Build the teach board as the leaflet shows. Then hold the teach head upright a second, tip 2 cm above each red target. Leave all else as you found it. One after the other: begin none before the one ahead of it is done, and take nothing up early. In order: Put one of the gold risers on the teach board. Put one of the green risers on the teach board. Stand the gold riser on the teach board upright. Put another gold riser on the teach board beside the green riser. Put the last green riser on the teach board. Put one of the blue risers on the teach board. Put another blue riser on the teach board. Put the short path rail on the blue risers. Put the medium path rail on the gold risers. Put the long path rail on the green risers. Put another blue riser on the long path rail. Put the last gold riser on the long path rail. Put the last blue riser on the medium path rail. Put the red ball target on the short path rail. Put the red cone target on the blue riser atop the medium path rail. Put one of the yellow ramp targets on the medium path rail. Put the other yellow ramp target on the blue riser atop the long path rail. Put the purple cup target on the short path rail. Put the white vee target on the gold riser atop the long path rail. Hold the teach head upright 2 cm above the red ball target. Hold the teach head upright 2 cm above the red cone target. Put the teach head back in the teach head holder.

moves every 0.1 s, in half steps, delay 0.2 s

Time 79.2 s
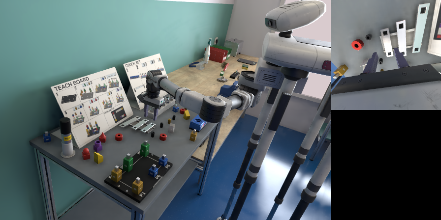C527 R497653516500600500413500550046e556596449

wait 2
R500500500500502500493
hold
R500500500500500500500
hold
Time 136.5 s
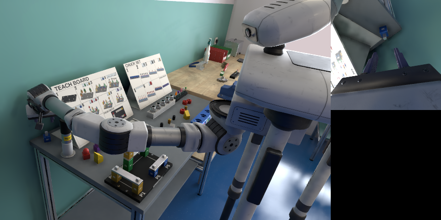C527 R383643465473583549412500452046e474595389

hold
hold
hold
R500500500500500500477
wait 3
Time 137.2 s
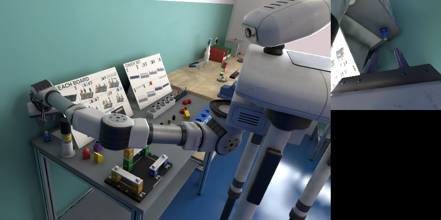C527 R383642464472585545415500448046e475592388

hold
hold
R501508494
R507524487
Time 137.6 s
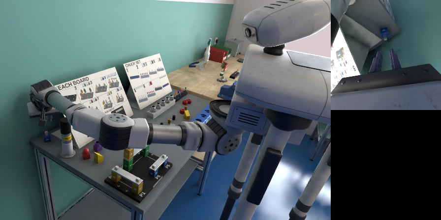C527 R383642464472585545415500448023e475592388

R504538489
R497544503
R490544518
R486544526
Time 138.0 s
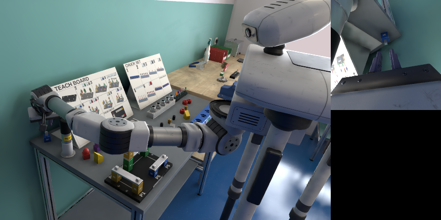C527 R384647463472585545415500448023e475594386

R487542524
R487544522
R488540520
R490532518
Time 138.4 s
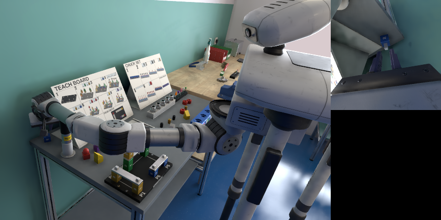C527 R382656467473585545415500448023e473599391

R491522512
R494518511
R494514507
hold
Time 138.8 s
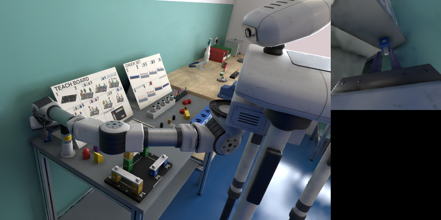C527 R380662471473585545415500448023e472603397

hold
hold
R500500500500500500477
hold
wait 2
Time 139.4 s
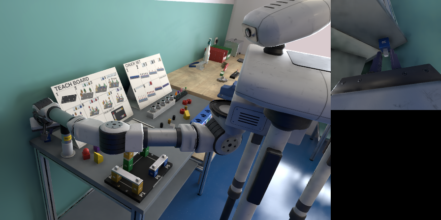C527 R379663471472585545415500448023e472605398

hold
hold
R500498498
R503488495
R506476489
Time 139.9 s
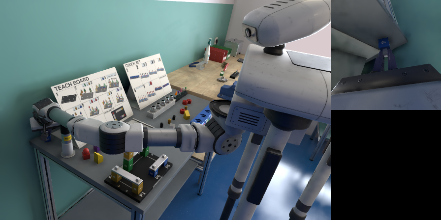C527 R379664471473585545415500448011e472605398

R512460480
R516450473
R519442469
R519440467
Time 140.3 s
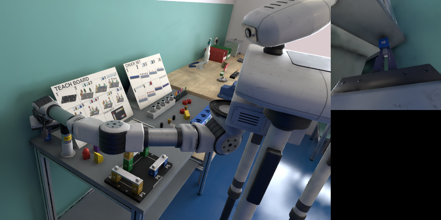C527 R380660470472585545415500448011e472602395

R519440467
R519440467
R518444471
R518446471
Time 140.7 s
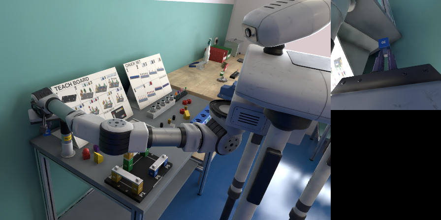C527 R384649464472585545415500448011e475595386

R522440464500506500500
R527432451500514500500
R543452423500524500500
R562482403500534500500
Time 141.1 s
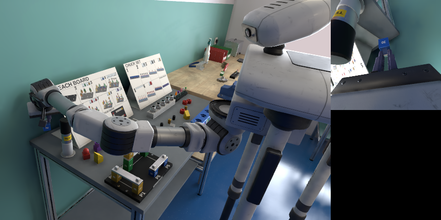C527 R388636456473585545414500449011e479589379

R587504400500542500500
R608512417500546498500
R624516434500546498500e565518416
R632516448500548498500
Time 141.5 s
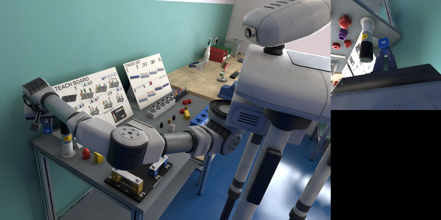C527 R398630441480585550407499464011e487589364

R636516457498548498500
R639516464498548498500
R642516467500546498500
R642514469500546498500
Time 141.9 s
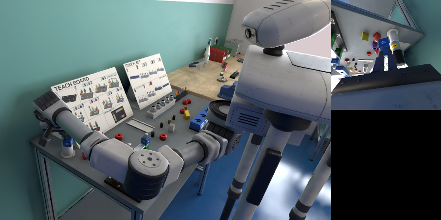C527 R426632428499585553400499500011e501593348

R642516469500548498500
R635520471500546498500e563518462
R612524475500538498500e556520469
R582528481498528498500
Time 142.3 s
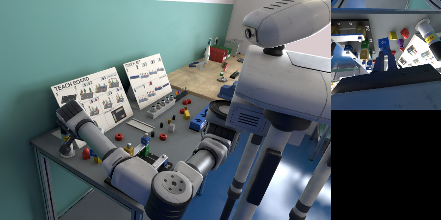C527 R454635422516585550405499531011e515598337

R545520491500516498500
R517510497
hold
hold
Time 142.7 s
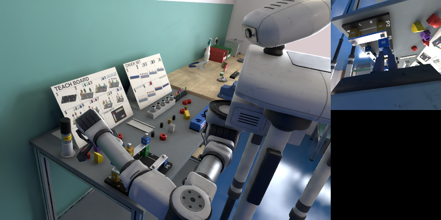C527 R472640418526585546413500550011e524602332

hold
R500494500
R500490500
R502494498
R502502498
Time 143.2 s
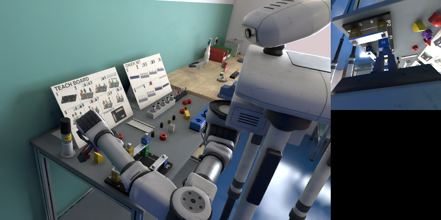C527 R472640418527585546413500550011e524602332

R500508498
R500512498
R500516500
R500518500
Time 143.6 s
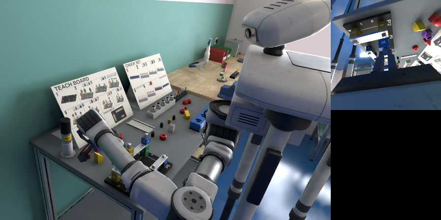C527 R473639418527585546413500550011e524602332

R500518500498500502500
R500516500
R500510500
hold
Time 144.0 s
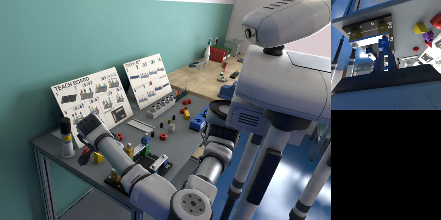C527 R473643417526585546413500550011e524604332

hold
hold
R500504498
R500510498
R500512498
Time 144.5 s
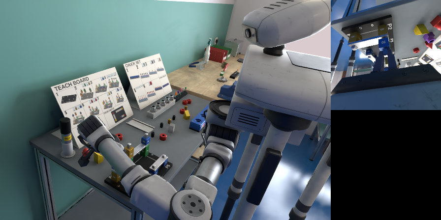C527 R473644418526585546413500550011e524604332

R500512500
hold
hold
R500508498498500500535
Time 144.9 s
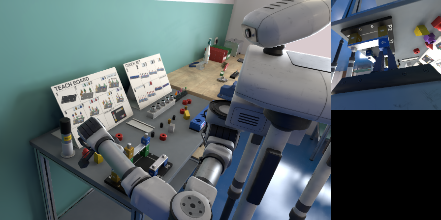C527 R472646418526585546413499550011e524605332

hold
hold
hold
hold
hold
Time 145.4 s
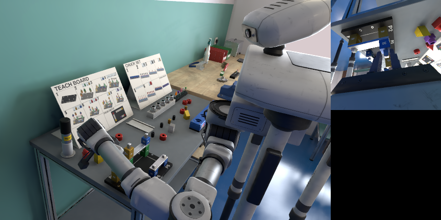C527 R472647417526585546413500550031e524605332

R500494502
R500472500
R500446500
R500426500
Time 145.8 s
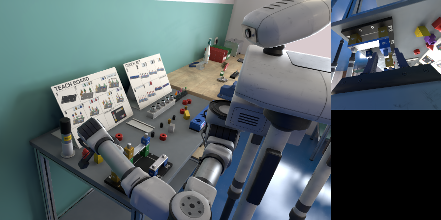C527 R473646418526585546413500550046e524605332

R502420502
R502432500
R500450500502500500500e500472502
R500472500
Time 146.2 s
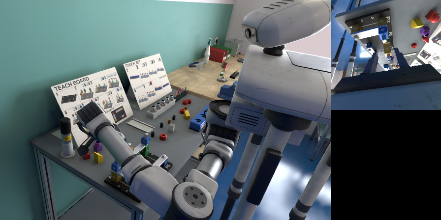C527 R473634417526585545413500550046e524599332

hold
hold
hold
B500499500
B499495500
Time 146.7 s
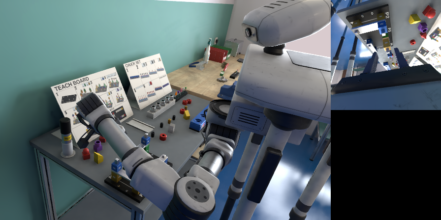C527 R473627418526585546413499550046e524595333

B498490500
B497484500
B497479500
B496474501
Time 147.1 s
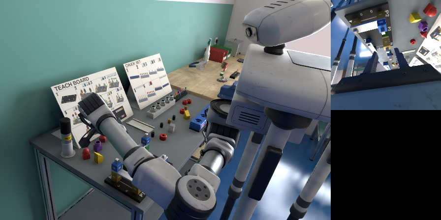C527 R474627420526585546413499550046e524595334

B495470501
B494466500
B494463500
B493460500
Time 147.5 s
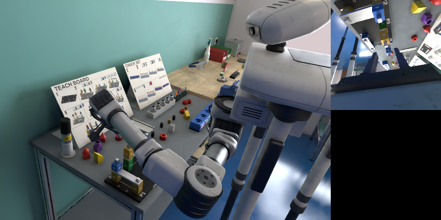C527 R479627429526585546413499550046e530595343

B493457501
R500500500 B492455501
B492454501
B492454500
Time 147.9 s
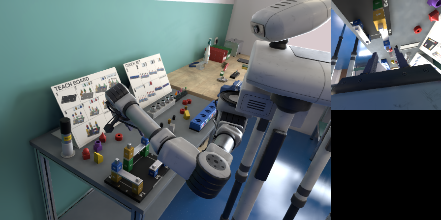C527 R488627443526585546413499550046e538595357

B493455500
B493456501
B493457501
B493459500
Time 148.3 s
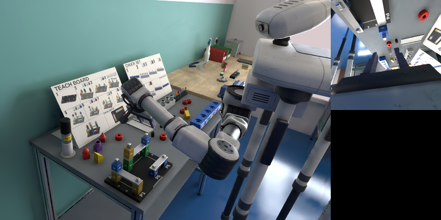C527 R497627460526585546413499549046e547595373

B493462500
B494466500
B495470501
B496474501
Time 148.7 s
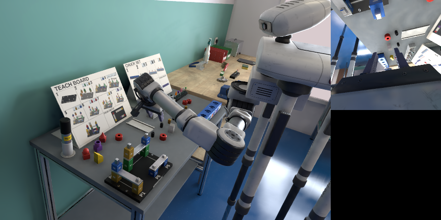C527 R505627474526585546413499549046e556595388

B497479500
B497484500
B498490500
B499495500
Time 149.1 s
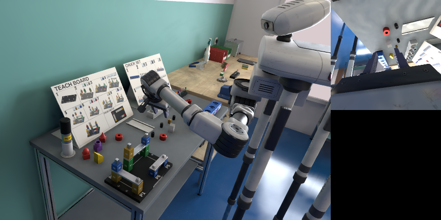C527 R510627483526585546413499549046e561595397

hold
hold
hold
hold
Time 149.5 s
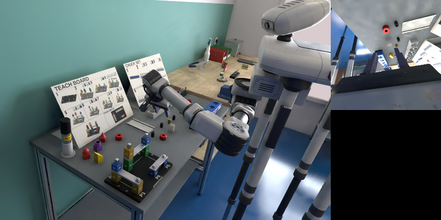C527 R511627484526585546413499549046e563595400

R463510484492508509500
R424520465485516515500
R390528452479522522500
R375532445476524526500
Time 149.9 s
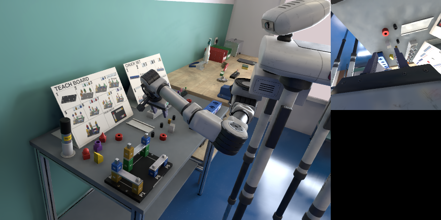C527 R506628482524587543415498552046e561595400

R365532441471526529500
R363532440471526529500
R363532440471526529500
R363532440471526529500
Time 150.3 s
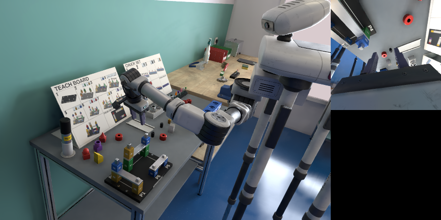C527 R482634471514596524426495567046e549592407

R363530440471526531500
R363530440473526531500
R365534441473526531500
R374542447474524527500
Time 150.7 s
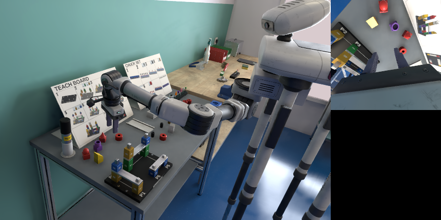C527 R454641459498600504440496580046e537591417

R412554463481516521500
R453560480489508512500
R483542492
R496518499
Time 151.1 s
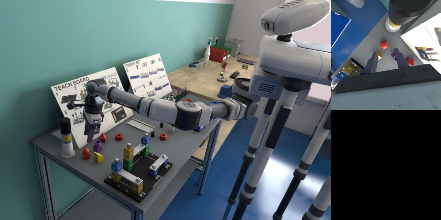C527 R433650449483598491452500588046e529594426

R500502500
hold
hold
hold
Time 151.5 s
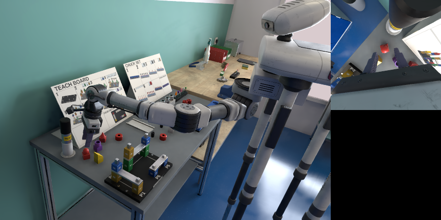C527 R432654449482598490453500588046e528596426

R499530494
R501558488500498500500
R501572488
R501562496500498500500
R500548500
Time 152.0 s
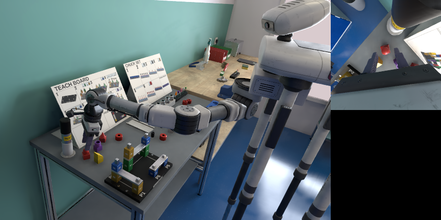C527 R432660448482598490453500588046e528599426

R500532500
R500516500
hold
hold
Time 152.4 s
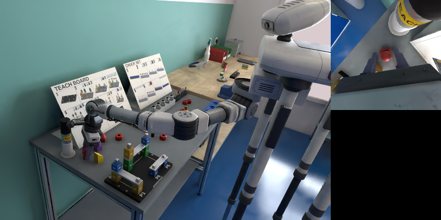C527 R432670447482598490452500588046e528604426

hold
R500500500500500500460
R500500500500500500460
R500500500500500500460
hold
R500500500500500500460
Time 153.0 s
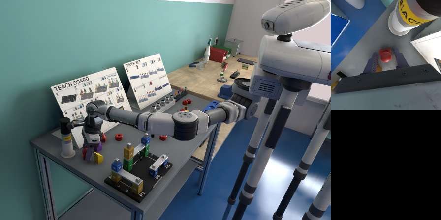C527 R432670447482598490452500588046e528604426

hold
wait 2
R500480500
R500448500
R502410500
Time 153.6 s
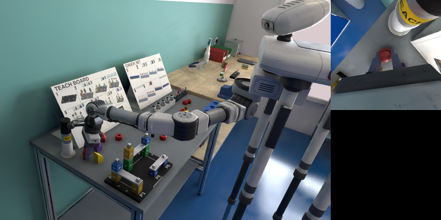C527 R432670447482598490452500588027e528604426

R506386499500498500500
R529384498500494500500
R560398496500490500500
R593426495500484498500
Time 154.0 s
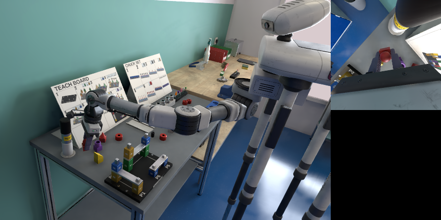C527 R433655447481598490451500587027e529596425

R616458494500478498500
R628480492500476498500
R632490493500476498500
R632490493500476498500
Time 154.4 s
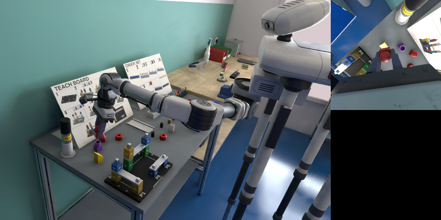C527 R449639446482598488442500582027e541586415

R632492493500474498500
R632492493502474498500
R632492493502474498500
R632492493500476498500e597492467
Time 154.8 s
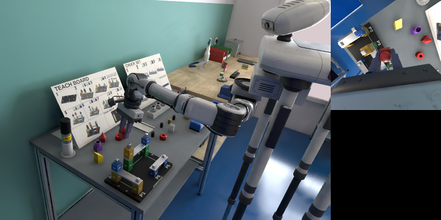C527 R476636445484598485430500571027e559581404

R634498494500476498500
R620524495500478498500
R597560496501480496500
R564582497500488498500
